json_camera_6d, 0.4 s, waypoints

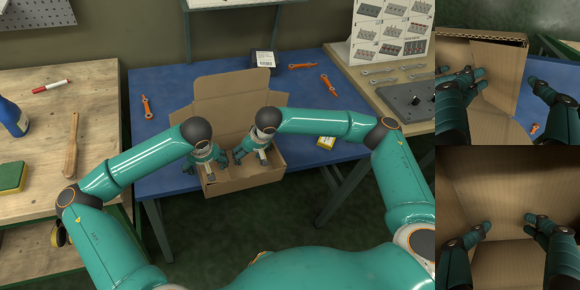R 105 41 917, -12 46 88, -96 19 -23, 55, tips 0 -37 145, 12 36 146, -12 35 146. L -32 68 821, 6 41 91, -96 29 -6, 70, tips 0 44 145, 12 -45 147, -12 -42 147. Base. Camera 1608, 3 -63 -78
{"right": {"position": [0.105, 0.041, 0.917], "rotation": [0.268, 0.870, -0.413, -0.956, 0.186, -0.228], "gripper": 0.055, "thumb": [0.000, -0.037, 0.145], "index": [0.012, 0.036, 0.146], "middle": [-0.012, 0.035, 0.146]}, "left": {"position": [-0.032, 0.068, 0.821], "rotation": [0.287, 0.865, -0.410, -0.956, 0.287, -0.064], "gripper": 0.070, "thumb": [0.000, 0.044, 0.145], "index": [0.012, -0.045, 0.147], "middle": [-0.012, -0.042, 0.147]}, "base": [0.000, 0.000, 0.000]}

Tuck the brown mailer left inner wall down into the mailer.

{"right": {"position": [0.104, 0.049, 0.927], "rotation": [0.268, 0.867, -0.420, -0.955, 0.184, -0.231], "gripper": 0.055, "thumb": [0.000, -0.036, 0.146], "index": [0.012, 0.041, 0.148], "middle": [-0.012, 0.036, 0.146]}, "left": {"position": [-0.034, 0.068, 0.825], "rotation": [0.287, 0.865, -0.412, -0.956, 0.287, -0.064], "gripper": 0.068, "thumb": [0.000, 0.044, 0.145], "index": [0.012, -0.040, 0.147], "middle": [-0.012, -0.042, 0.146]}, "base": [0.000, 0.000, 0.000]}
